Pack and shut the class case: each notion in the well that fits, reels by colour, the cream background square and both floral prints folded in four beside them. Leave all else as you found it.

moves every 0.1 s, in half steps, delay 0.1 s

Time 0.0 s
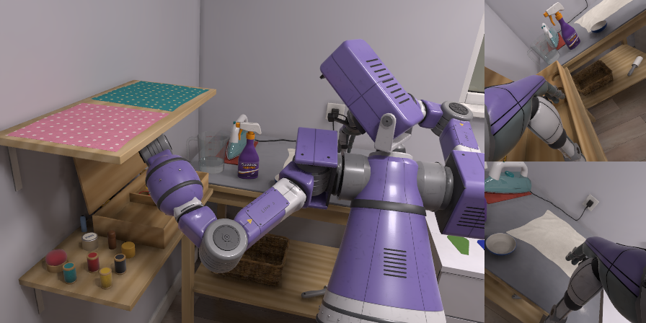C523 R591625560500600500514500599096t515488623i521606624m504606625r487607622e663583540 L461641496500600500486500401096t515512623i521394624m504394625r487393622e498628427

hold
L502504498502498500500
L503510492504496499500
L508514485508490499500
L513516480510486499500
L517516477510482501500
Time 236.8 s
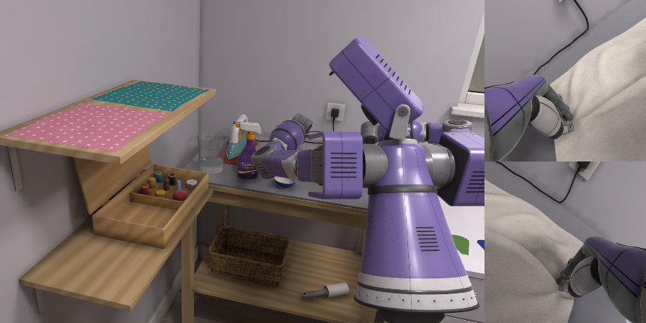C523 R629667633500600501523499597000t513542624i521547624m506550626r488546622e692606577 L567667646496600501495500400000t515463624i521447626m504450626r488451622e530634558

Lt500495500i500506499
Lt500494500
Lt500493499
Lt500492499m500501499
Lt501487496i499507498m500504498
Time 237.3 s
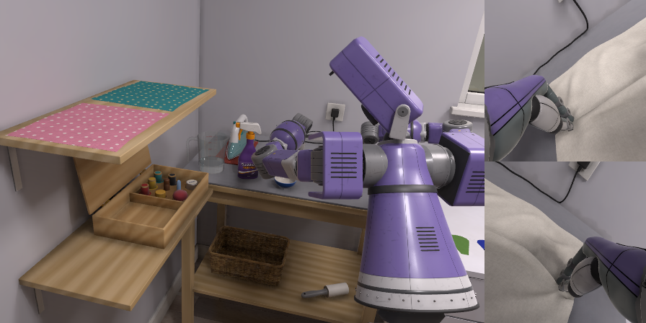C523 R629667633500600501523499597000t513542624i521547624m506550626r488546622e692606577 L567667646496600500495500400000t514460626i521451625m504452626r488453621e530634558

Lt503474489i498515494m501508496
Lt505463480i497522489m501511494
L498504500t506463479i497523488m501511493
R502500500 L498498500t506465480
R502492500 L500492500
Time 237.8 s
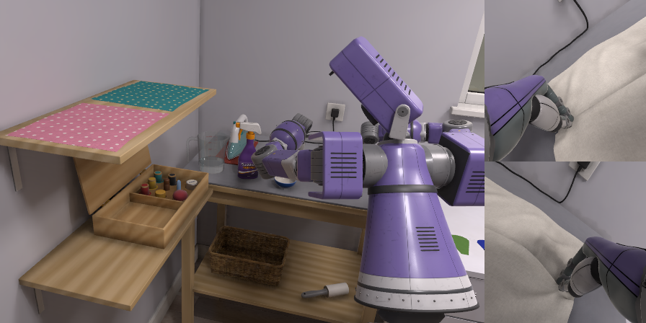C523 R629667633500600501523499597000t513542624i521547624m506550626r488546622e692606577 L567667646496600500495500400000t514455624i521450625m505454625r488453621e530634558

R502482502 L502482502
R502474502 L504474499
R504468501 L506468499
R506464501 L508464501
R508462501 L508462501
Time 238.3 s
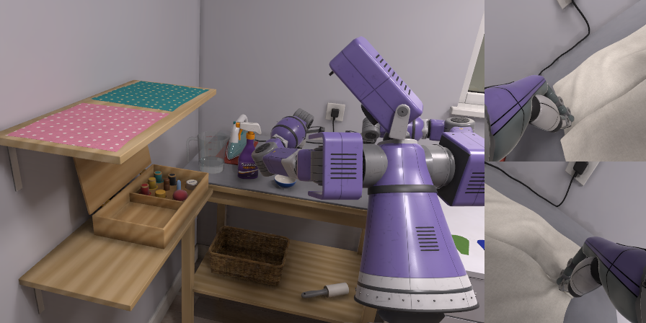C523 R630661633500600501522499597000t513542624i521546624m506550626r488546622e693604577 L568661646496600500495500400000t514454624i522451625m505454625r488453621e530632559

R508464499 L506464501t501503501i499499500m499496500r500496500
R506462499 L506464501
R504464499 L504464501
R502480500 L502480500t502485494i499510496m500502498
Lt503478490i499514494m501505497
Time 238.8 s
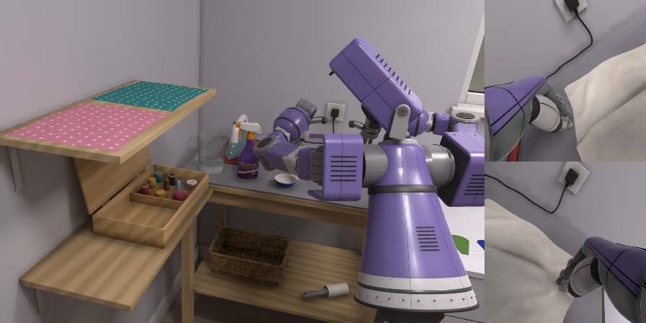C523 R631652633500600501523499597000t513542624i521546624m506550626r488546622e695599576 L569652646496600500495500400000t514458625i521448626m504450625r488449621e531627562

Lt503477489i498515494m501506497
R500500500 Lt504476488i497516493m501506497
Lt504476488i497517492m500507496
Lt504480491i499516493m500506497
Lt503480491i496514494
